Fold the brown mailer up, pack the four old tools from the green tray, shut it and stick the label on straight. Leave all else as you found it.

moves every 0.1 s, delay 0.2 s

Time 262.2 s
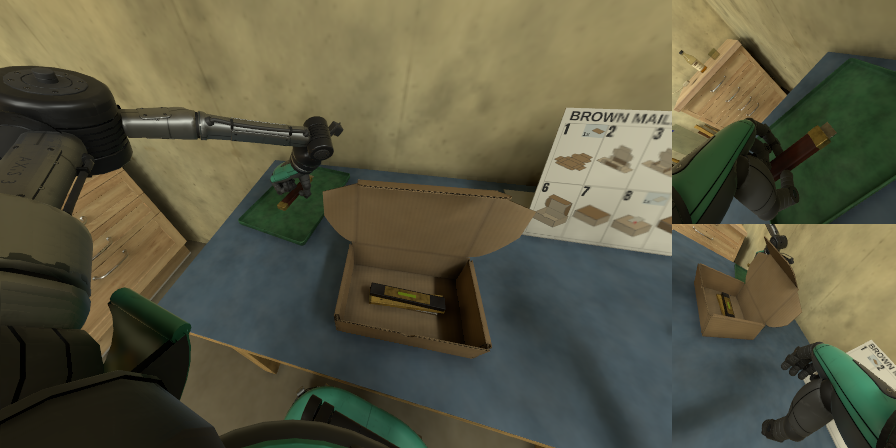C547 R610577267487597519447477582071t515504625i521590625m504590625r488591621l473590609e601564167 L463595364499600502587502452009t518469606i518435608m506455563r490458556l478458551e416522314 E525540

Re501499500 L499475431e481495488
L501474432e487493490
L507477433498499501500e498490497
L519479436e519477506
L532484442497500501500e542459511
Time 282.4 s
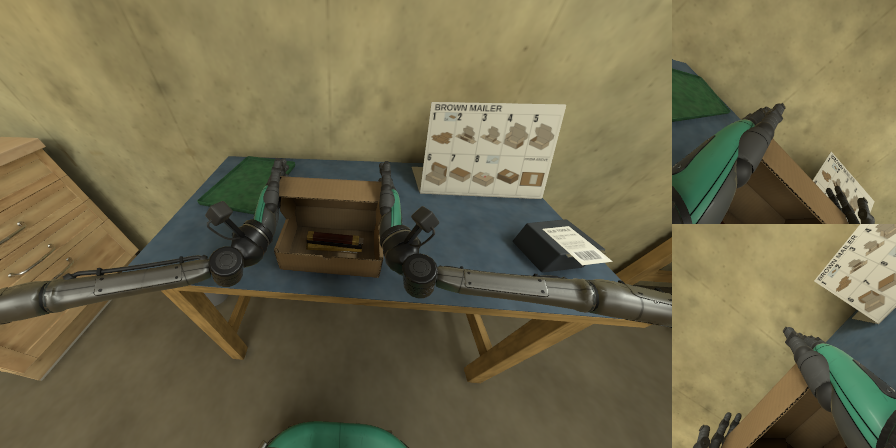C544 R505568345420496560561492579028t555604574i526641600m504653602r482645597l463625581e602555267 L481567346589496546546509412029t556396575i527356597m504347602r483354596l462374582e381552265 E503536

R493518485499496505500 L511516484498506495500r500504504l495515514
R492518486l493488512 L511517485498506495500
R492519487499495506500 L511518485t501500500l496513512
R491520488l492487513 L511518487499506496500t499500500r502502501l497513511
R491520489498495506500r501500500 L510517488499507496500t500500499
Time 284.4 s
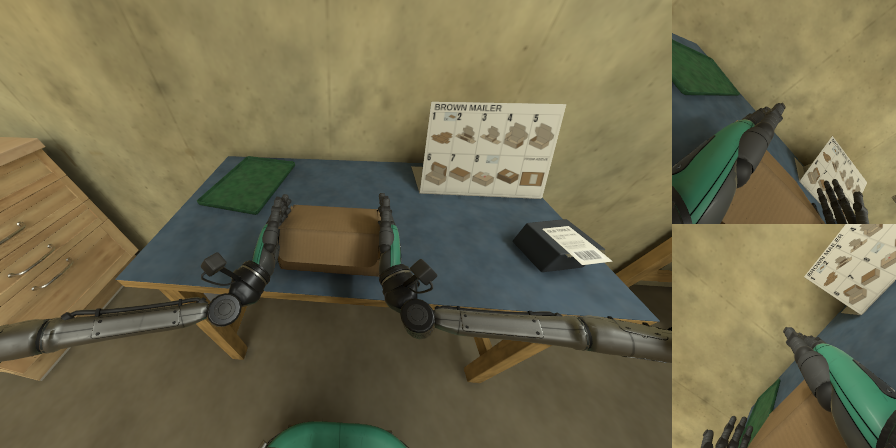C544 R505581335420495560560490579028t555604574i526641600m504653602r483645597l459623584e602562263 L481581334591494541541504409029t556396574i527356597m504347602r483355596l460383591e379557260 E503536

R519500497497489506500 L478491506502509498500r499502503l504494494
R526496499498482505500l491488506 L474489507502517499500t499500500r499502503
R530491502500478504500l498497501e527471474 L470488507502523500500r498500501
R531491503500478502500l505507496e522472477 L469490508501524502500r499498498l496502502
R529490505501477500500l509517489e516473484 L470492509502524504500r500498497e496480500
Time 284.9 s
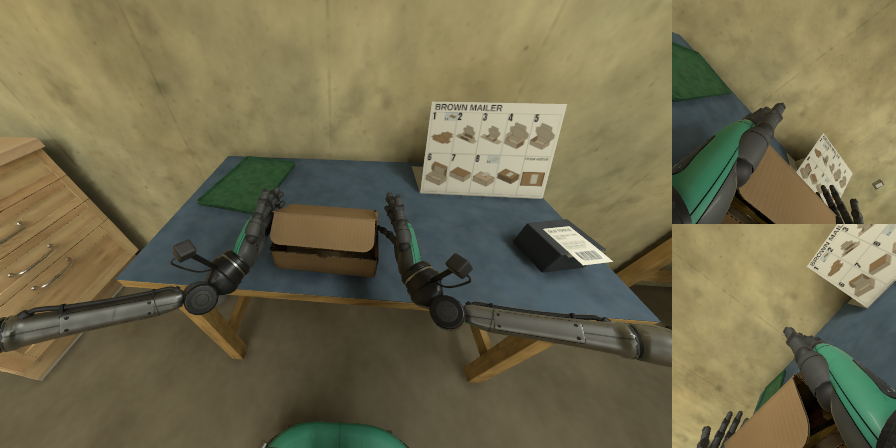C544 R513580333412493546546494588028t555604574i526642600m504653602r483645597l450603599e610557256 L472578336596491527528505404029t556396574i527356597m504347602r483358600l465375582e375552254 E503536

R529491507502477498500l507516488e510473492 L472492510503523505500l496502502
R526492511505482488500l504510492e506474497 L473492513508520513500
R521492515511491474500l502505495e506476495 L474494517517514524500
R516491518517498464500 L474495521526510532500
R513491519520500461500 L474495521530508534500
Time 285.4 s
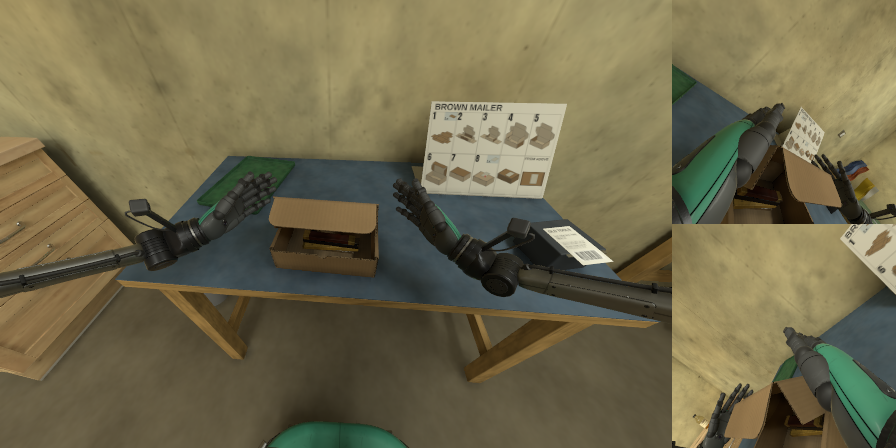C544 R526576335401500512512488599028t555604574i526642599m504653602r483645597l459621587e617544249 L458573340599504490490515402029t555396574i527356597m504347602r482356598l460377585e373543254 E503536

R512492520521500461500 L475495522530508534500
R510493521521500461500 L476496522530508534500
R509493521520501461500 L477497521529508534500
R508493520520501461500 L477497520530508534500
R506493516520500461500 L477497520530508534500
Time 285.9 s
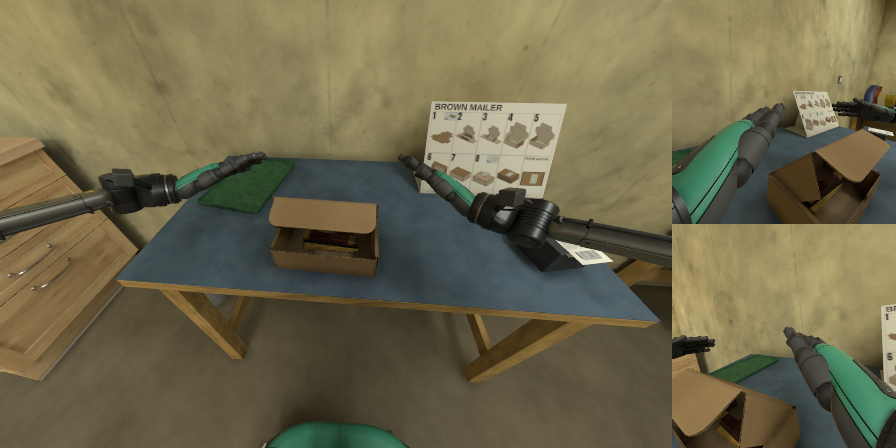C544 R532574346421557522491454588028t555604574i526642599m504653602r483645597l460623585e618535248 L445573351578562495458546422029t555396574i527356597m504347602r482356597l460377585e374536258 E503536

R502493512520500461500e495492509 L478497520530508534500
R489486507508505467500e491489516 L484498515522506525500
R473478499488514476500e482476529 L492499507511503513500
R458469491474521483500e465456544 Le500496500
R449466483468524486500t501500500r499500500e448446550
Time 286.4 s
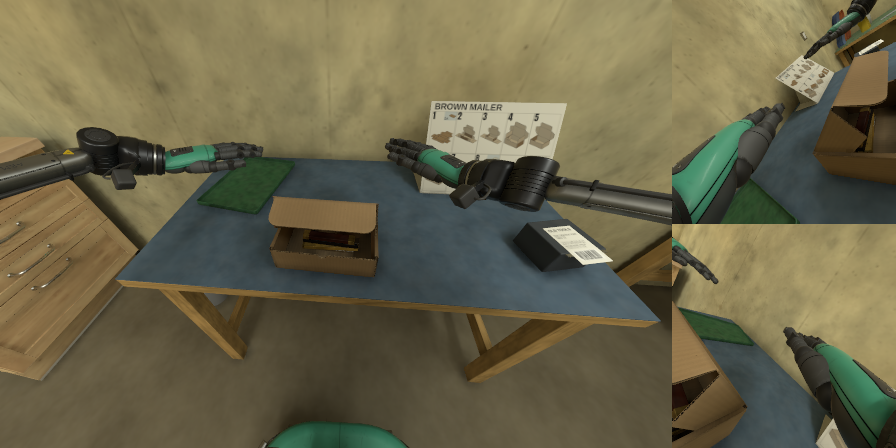C544 R534570353469586541462449577028t555604574i526642599m504653602r483645597l460623585e615528253 L434573361539589524426546451029t555396574i527356597m504347602r482356597l460377585e375531260 E503536

R458472484474519489500
R477486489486510494500
Rt497501501
hold
hold
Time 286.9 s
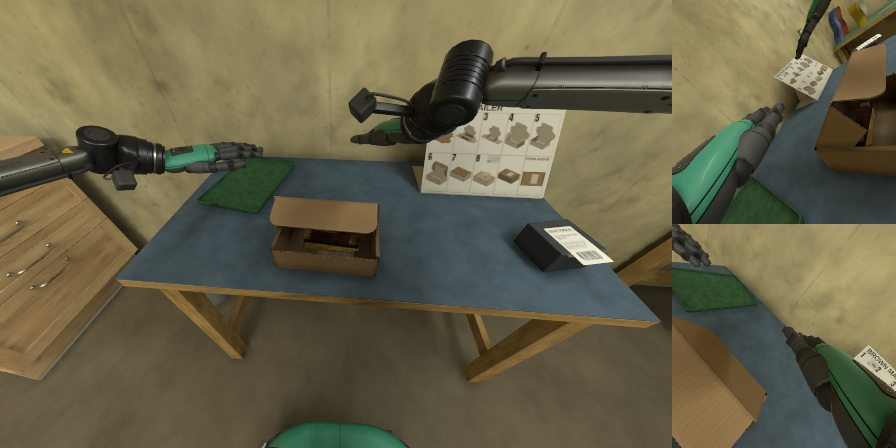C544 R518559347493599511483488598028t557604574i526642599m504653602r482645597l460623585e598509271 L434573361538589524426545451029t555396574i527356597m504347602r482356597l460377585e376530260 E503536

Rt502499500
Rt502499500
R499500499 L498500500
R499499499
hold
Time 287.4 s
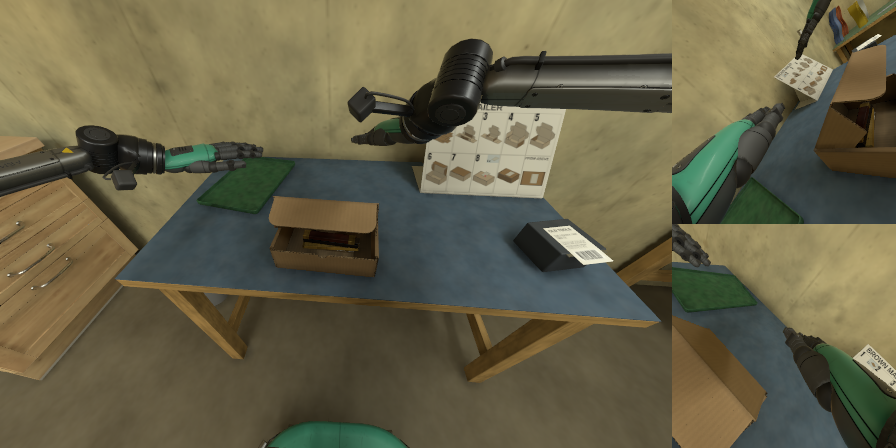C544 R518559347493599511483488598028t555604575i526642599m504653602r482645597l460623585e597509271 L434573361538589524426545451029t555396574i527356597m504347602r482356597l460377585e375530260 E503536

L500500499
R500500500
hold
Ri501502498
Rt512490505i500497503m500497503r500498503
Rt523465522i499485514m501485513r501477516l501491509
Rt512435539i498474521m501469520r504425518l507454520
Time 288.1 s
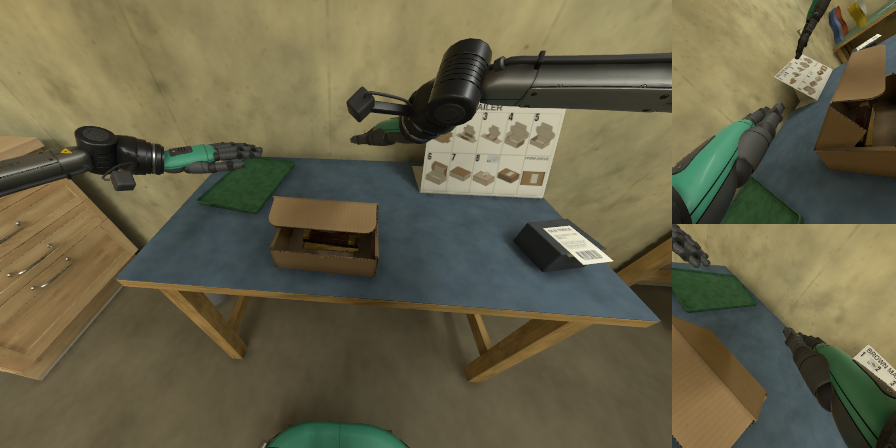C544 R518559347493599511483488598029t556603575i527642599m504653602r482645597l460623585e597509271 L433573361538589524426545451029t555396574i527356597m504347602r482356597l460377585e375530260 E503536

Rt475414544i498473518m502464518r507402481l516423498
Rt444418528i499479511m501469510r507428453l516431468
Rt451448510i499488506r504471457l505463461
Rt473473498l506492476
Rr500499493l504500493
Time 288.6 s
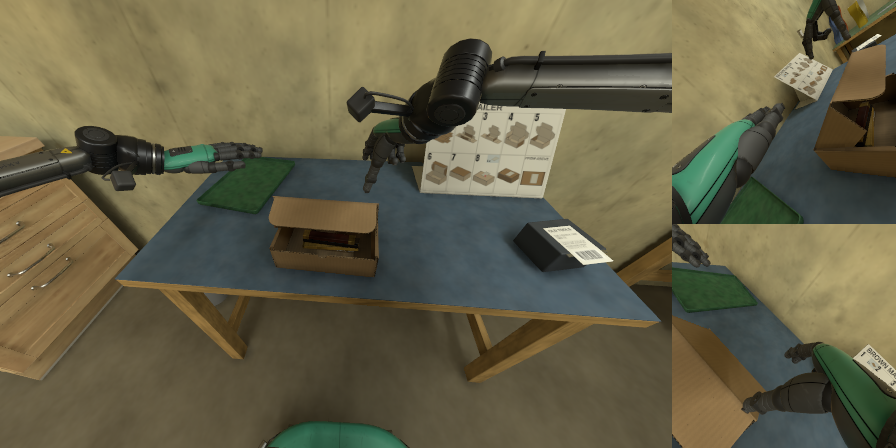C544 R518559347493599511483488598091t536504626i524609623m506610625r490542579l473540577e597509271 L433573361538589524426545451029t555396574i527356597m504347602r482356597l460377585e375530260 E503536

Rt493496498r500500495l502500495
Rl501501496
Rl501500498
Rt498500500r500500499l500500499
hold
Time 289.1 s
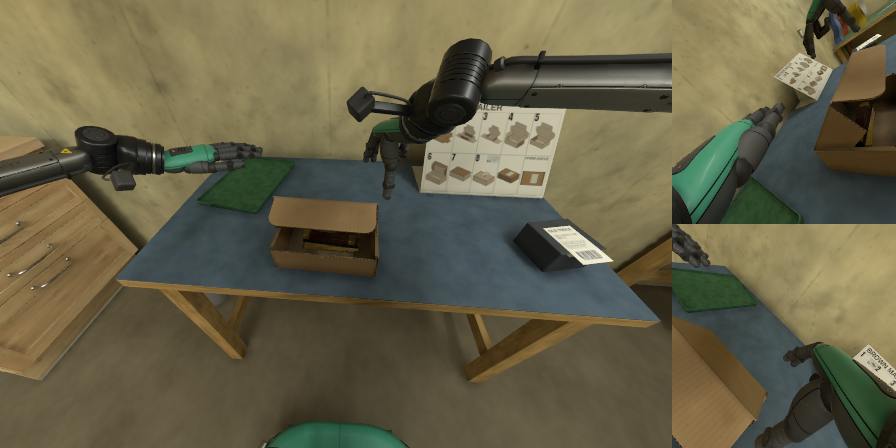C544 R518559347493599511483488598096t516488623i524606624m506606625r490540567l479539560e597509271 L433573361538589524426545451029t555396574i527356597m504347602r482356597l460377585e375530260 E503536

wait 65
R473503497488510498500t500508502i500492501m500494500
R447507493477520495500t500510502i500490501m500492500
R436514489474522494500t500509501i500493500m500488500e419488540
R448520489479517495500t500508500i500495500m500488500e434498527
R471528489490510497500t500504500i500494500m500495500e463506515 L500500500
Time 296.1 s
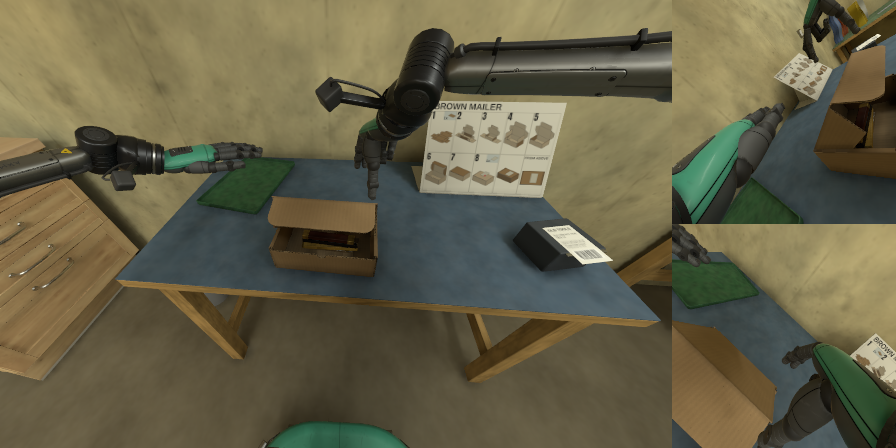C544 R508560346495600497496503600091t515494624i524598625m506601625r490540566l479539560e584507279 L433573361538589524425545451029t555396574i527356597m504347602r482356597l460377585e374530260 E503536

R490532489502504499500t500506500i500492500m500495500e488506506
R501530490514501498500t500505500m500495500e502501500
R501522491522500498500t500507500i500494500
R498517492526500497500i500499500m500495500
R498517492526500497500t500507500m500501500
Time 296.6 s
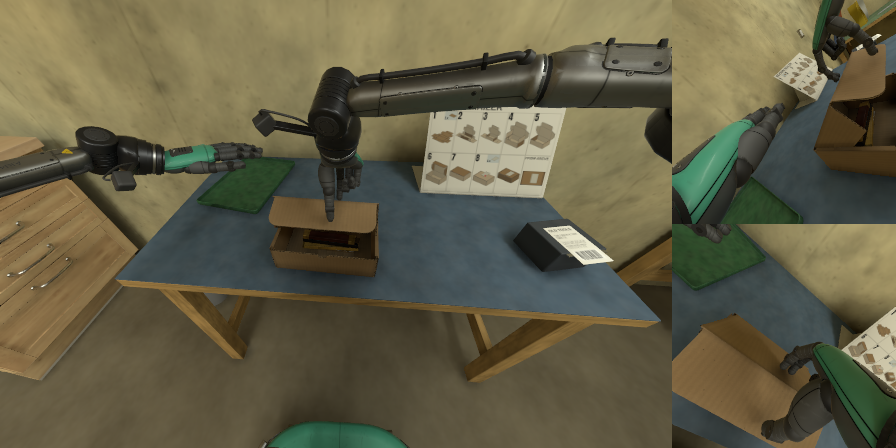C544 R495574341499599487513513598069t515504624i523588625m506589625r490540566l479539560e568507286 L433573361538589524425545451029t555396574i527356597m504347602r482356597l460377585e375530260 E503536

R499515494527500497500t500501500i500499500m501500500
R500515496527500497500t501506500i500495500m500497500r500500499l500501499
R500515497526500497500t501506500i500494500m500495500r500501498l500501498e483515509
R499515497525500497500t501507500i500495500m500495500e486528512 Le500500500
R499518495520500498500t501506500i500495500m500495500r500501498l501500498e490535512
